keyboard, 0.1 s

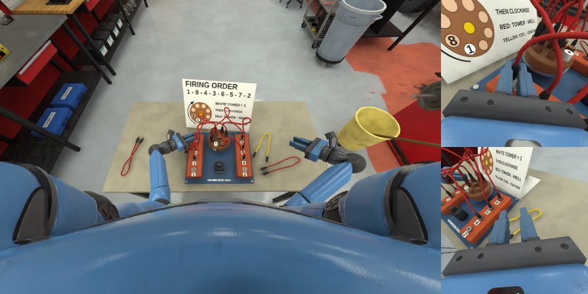R 349 610 340, -61 44 66, 73 0 68, 23. L -155 741 449, 79 26 56, 58 0 -82, 14. Base. Head 0 63. Camera 832, 0 89 45, 100 0 0

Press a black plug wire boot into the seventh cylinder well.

L> d1 w2 x14
